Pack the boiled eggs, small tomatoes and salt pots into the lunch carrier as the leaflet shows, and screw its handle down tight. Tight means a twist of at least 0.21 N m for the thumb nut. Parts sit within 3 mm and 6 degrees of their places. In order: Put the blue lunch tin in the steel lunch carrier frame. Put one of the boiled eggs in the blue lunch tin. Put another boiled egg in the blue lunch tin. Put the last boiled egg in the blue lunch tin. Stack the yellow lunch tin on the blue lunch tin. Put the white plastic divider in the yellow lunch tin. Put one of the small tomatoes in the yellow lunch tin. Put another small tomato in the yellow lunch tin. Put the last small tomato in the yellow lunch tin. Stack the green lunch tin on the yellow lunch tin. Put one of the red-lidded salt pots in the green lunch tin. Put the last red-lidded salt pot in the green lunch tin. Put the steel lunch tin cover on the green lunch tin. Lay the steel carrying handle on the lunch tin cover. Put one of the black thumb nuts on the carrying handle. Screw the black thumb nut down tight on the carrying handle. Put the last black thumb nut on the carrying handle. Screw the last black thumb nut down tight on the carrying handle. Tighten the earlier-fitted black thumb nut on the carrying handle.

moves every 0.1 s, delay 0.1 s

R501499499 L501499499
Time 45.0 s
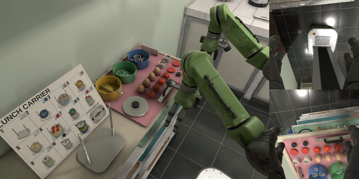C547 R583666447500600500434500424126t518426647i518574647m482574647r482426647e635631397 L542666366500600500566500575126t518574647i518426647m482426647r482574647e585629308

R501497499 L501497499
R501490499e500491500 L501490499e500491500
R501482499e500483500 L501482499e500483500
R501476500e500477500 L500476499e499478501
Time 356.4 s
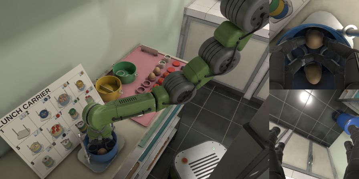C547 R683670521499600500400499505126t518426647i518574647m482574647r482426647e672625447 L458706363492597522598504519027t518521646i518478646m482494641r482506641e536637375

Lt500483494i500525491m500507497r500493497
L501499500501500501500t500485495i500522493m500504499r500495499
Lt500487495i500520493m500502499r500497499
Lt500487496i500518494m500501500r500499500
Lt500488496i500517494m500499500
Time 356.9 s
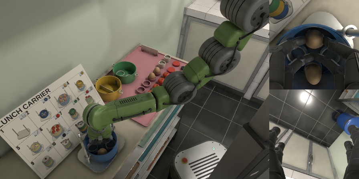C547 R683670521499600500400499505126t518426647i518574647m482574647r482426647e672625447 L458706364491597523598504519028t518521646i518478646m482494642r482506642e536637375

Lt500489496r500501500
Li500516495
hold
L501500499i500515495m500499500
Lt500490497
Lt500492498i500511497
Lt500497499i500504499m500501500
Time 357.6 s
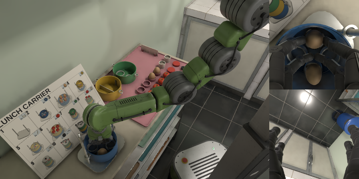C547 R683670521499600500400499505126t518426647i518574647m482574647r482426647e672625447 L458706363491597523598504519028t518522646i518478646m482492642r482508642e536637375

Lt500501500i500499500m500501500r500501500
Li500499500m500499500r500502500
Lt500502500i500498500m500498500r500503500
Lt500502500i500498500m500497501r500503501
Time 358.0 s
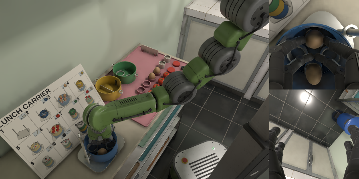C547 R683670521499600500400499505126t518426647i518574647m482574647r482426647e672625447 L458706363491597523598504519032t518524647i518476647m482492642r482508642e536637375

Lt500504500i500496500m500496501r500504501
Lt500502500i500498500m500490502r500509502
L501499500i500500499m500488503r500512503
Li500501500m500488503r500511503
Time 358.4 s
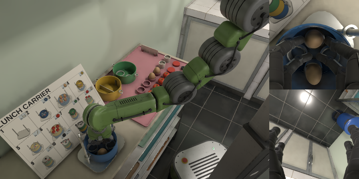C547 R683670521499600500400499505126t518426647i518574647m482574647r482426647e672625447 L458706363491597523598504519038t518527647i518473647m482487643r482513643e536637375

Lr500508503
Lm500495501
Lm500497501r500503501
hold
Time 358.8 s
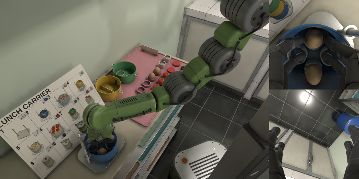C547 R683670521499600500400499505126t518426647i518574647m482574647r482426647e672625447 L458706363491597523598504519037t518527647i518474647m482475646r482525647e536637375

hold
L501495499
L500490499
L500486499
L501483500
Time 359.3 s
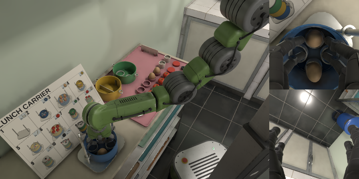C547 R683670521499600500400499505126t518426647i518574647m482574647r482426647e672625447 L458704363491597523598504519037t518527647i518474647m482474647r482526647e536637375

L501478499
L501474499
L500469499
L500466500
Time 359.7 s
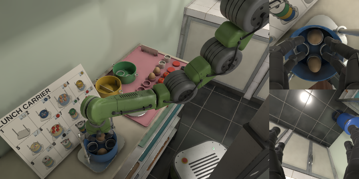C547 R683670521499600500400499505126t518426647i518574647m482574647r482426647e672625447 L458695363491597523598505519037t518527647i518474647m482474647r482526647e537636375

L501466498
L503469495500503500500
L502479494500509499500
L501491497500514499500
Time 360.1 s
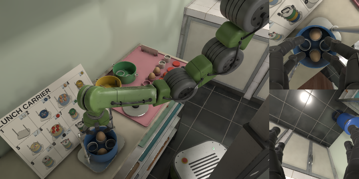C547 R683670521499600500400499505126t518426647i518574647m482574647r482426647e672625447 L458681362491597523598505517037t518527647i518474647m482474647r482526647e536633374

L500498499500511499500
hold
hold
hold
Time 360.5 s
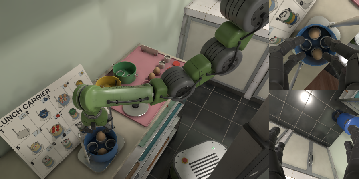C547 R683670521499600500400499505126t518426647i518574647m482574647r482426647e672625447 L458681362495597523600504504037t518527647i518474647m482474647r482526647e533630373

L502498499500508500500
L502498499500515500500
L501498498499519499500
L500499498499519499500
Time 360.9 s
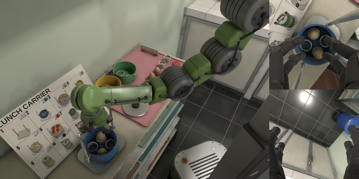C547 R683670521499600500400499505126t518426647i518574647m482574647r482426647e672625447 L459680362498597524600504491037t518527647i518474647m482474647r482526647e532629373

L500498498499519500500
L501498498499519500500
L501498498499519500500
L501498498499519500500
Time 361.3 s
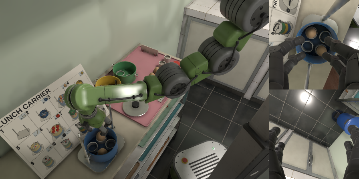C547 R683670521499600500400499505126t518426647i518574647m482574647r482426647e672625447 L458680361506597522593503464037t518527647i518474647m482474647r482526647e528625372

L501499498499519500500
L501499498499519500500
L501498498499519500500
L501499498499518500500
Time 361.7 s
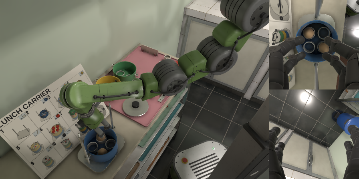C547 R683670521499600500400499505126t518426647i518574647m482574647r482426647e672625447 L459680360511598518580502440037t518527647i518474647m482474647r482526647e525622372

L501499497499518500500
L501499497499519500500
L502499498499519500500
L502499499498519500500
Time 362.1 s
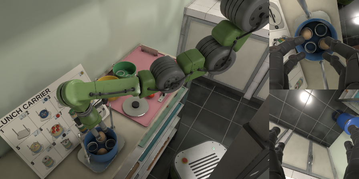C547 R683670521499600500400499505126t518426647i518574647m482574647r482426647e672625447 L459680359516598513561501420037t518527647i518474647m482474647r482526647e523619373

L502499499499519500500
L501500498499519501500
L501499497499518501500
L502499498499518501500
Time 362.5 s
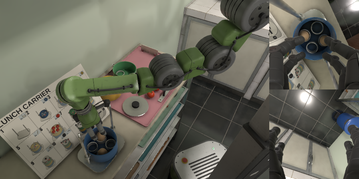C547 R683670521499600500400499505126t518426647i518574647m482574647r482426647e672625447 L459680359518598507537500407037t518527647i518474647m482474647r482526647e522617374

L502500498499519500500
L502500497499519500500
L502499497499519501500
L502500497499519501500
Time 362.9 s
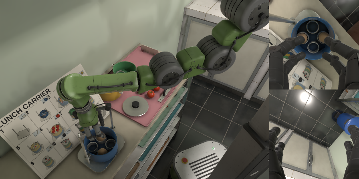C547 R683670521499600500400499505126t518426647i518574647m482574647r482426647e672625447 L459680358519598501511499401037t518527647i518474647m482474647r482526647e522616375

L502500497499519501500
L502500498500518501500
L502500498500519501500
L502500498499519501500
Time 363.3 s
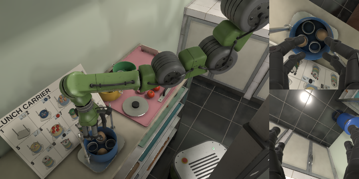C547 R683670521499600500400499505126t518426647i518574647m482574647r482426647e672625447 L459681357516599495483498401037t518527647i518474647m482474647r482526647e524617377

L502501498499519501500e505498503
L501500498499518501500
L501500497500518501500
L502501497500519501500
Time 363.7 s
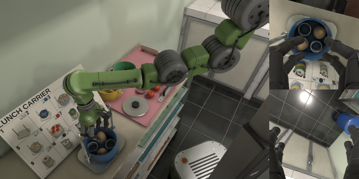C547 R683670521499600500400499505126t518426647i518574647m482574647r482426647e672624447 L459681356513599490457497410037t518527647i518474647m482474647r482526647e526616378

L503501498500519501500
L502500498500519501500
L502500498500519501500
L502500498500519501500
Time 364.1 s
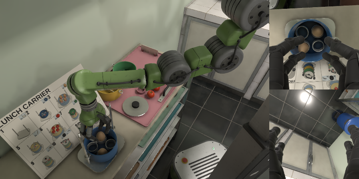C547 R683670521499600500400499505126t518426647i518574647m482574647r482426647e672625447 L460682355509599487434496425037t518527647i518474647m482474647r482526647e529618379

L502501498500518501500
L502500498500518501500
L502500498500519501500
L502501498500519502500
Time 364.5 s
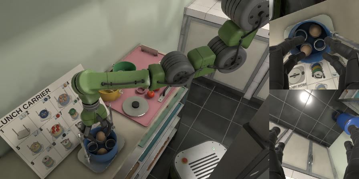C547 R683670521499600500400499505126t518426647i518574647m482574647r482426647e672625447 L460682354504599485417495445037t518527647i518474647m482474647r482526647e532619380

L502505496500516501500
L502511494500513501500
L502522495500508501500
L503532497
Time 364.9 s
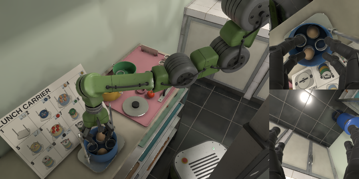C547 R683670521499600500400499505126t518426647i518574647m482574647r482426647e672625447 L460686353499599485407494464037t518527647i518474647m482474647r482526647e535621380

L502531499
L501523500
L501512500
hold
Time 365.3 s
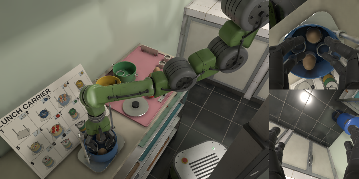C547 R683670521499600500400499505126t518426647i518574647m482574647r482426647e672625447 L461697353499599485406494465037t518527647i518474647m482474647r482526647e535625379

hold
hold
L500506499501500500500
L500514499
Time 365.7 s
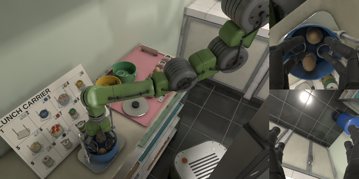C547 R683670521499600500400499505126t518426647i518574647m482574647r482426647e672625447 L461698352499599485406494465037t518527647i518474647m482474647r482526647e536625379

L500518500
L500516500
L500513500
L501509500500500500500
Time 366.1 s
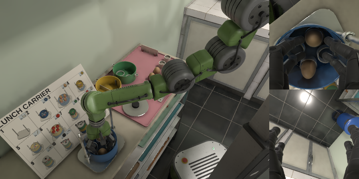C547 R683670521499600500400499505126t518426647i518574647m482574647r482426647e672625447 L460705353500599486406494465037t518527647i518474647m482474647r482526647e534627379

hold
hold
hold
L501501499
Lm500498501
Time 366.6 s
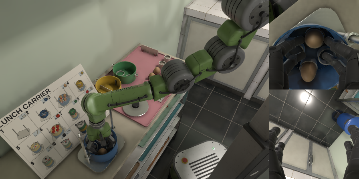C547 R683670521499600500400499505126t518426647i518574647m482574647r482426647e672625447 L460706353500599486406495465037t518527647i518474647m482475646r482526647e533627379

hold
L502501498t500499500i500501500m500499501r500499500
Lt500495499i500506499m500505499r500494499
Lt500492498i500512497m500510498r500489497
Lt500499500i500501500m500500501r500500501
Lm500502501r500498501
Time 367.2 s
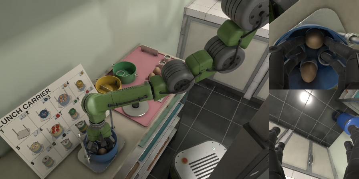C547 R684670521499600500400499505126t518426647i518574647m482574647r482426647e672625447 L460707352500599486406495465032t518524646i518477646m482478646r482521646e533627379

Lm500502501r500498501
Lr500495500
Lm500505500r500495500
Lm500505500r500495500
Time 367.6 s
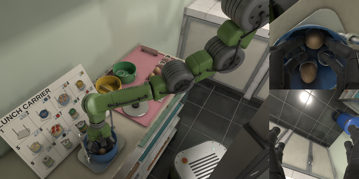C547 R683670521499600500400499505126t518426647i518574647m482574647r482426647e672625447 L460707352500599485406494465033t518525647i518475647m482481646r482518646e534627379

Lm500505500r500496500
Lt500496499i500506499m500504499r500496499
Lt500489496i500516495m500512494r500487494
Lt500482493i500525490m500520489r500479489
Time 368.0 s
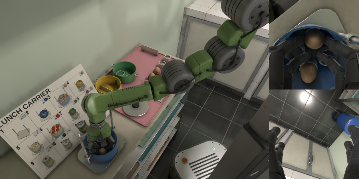C547 R683670521499600500400499505126t518426647i518574647m482574647r482426647e672625447 L460707352500599485406494465033t518525647i518476647m482487646r482513646e534627379

Lt500481493i500526489m500520489r500480489
Lt500481493i500527489m500515492
L500498500m500515493r500485493
L500496500
L500495500499502499500
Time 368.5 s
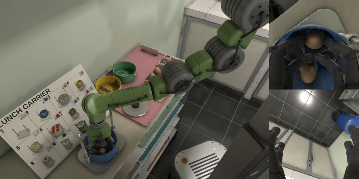C547 R683670521499600500400499505126t518426647i518574647m482574647r482426647e672625447 L460707352500599485406495465029t518522646i518478646m482494642r482505642e534627379

L501497500497507496500
L501499501496511494500
L501500501496512493500
L500500501498509494500
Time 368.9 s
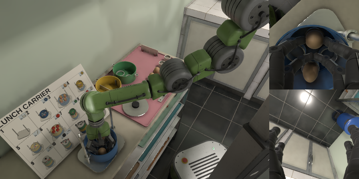C547 R683670521499600500400499505126t518426647i518574647m482574647r482426647e672625447 L460706353503598482404498474029t518522646i518478646m482494643r482505643e532626379

L501500500499505497500
hold
hold
hold
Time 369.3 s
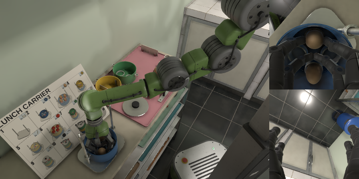C547 R683670521499600500400499505126t518426647i518574647m482574647r482426647e672625447 L460706353507598480402503482029t518522646i518478646m482494643r482505643e529625380

L501498499500500499500t500484495i500523492m500512495r500488494
L501499499500501498500t500486496i500520493m500509496r500491495
Lt500488497i500519494m500508497r500493497
Lt500489496i500517494m500507497r500494497
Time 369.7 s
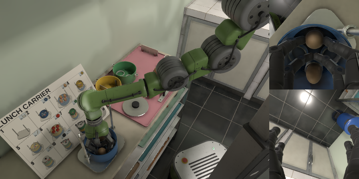C547 R683670521499600500400499505126t518426647i518574647m482574647r482426647e672625447 L460706353508598479402504483029t518522646i518477646m482494643r482505643e528624380

Lt500489497i500516495m500506498
Lm500505498r500495498
Lt500490497
Li500515496m500505498r500496498
Lm500504498
Li500514496
